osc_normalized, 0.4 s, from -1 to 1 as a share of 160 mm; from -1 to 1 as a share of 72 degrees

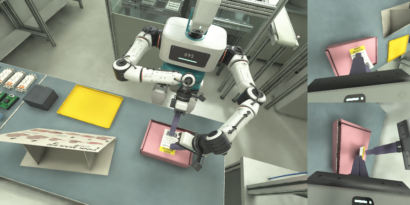R 521 16 991, 65 0 -76, 76 0 65, 0. L 586 35 983, -10 -43 -90, -1 -90 44, 0. Base. Camera 837 -46 1701, -53 -8 -84, -27 96 8

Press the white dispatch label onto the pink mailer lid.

[-0.052, -0.002, -0.193, 0.000, 0.000, 0.000, 1.00, -0.002, -0.077, -0.175, 0.000, 0.000, 0.000, 1.00, 0.000, 0.000, 0.000]
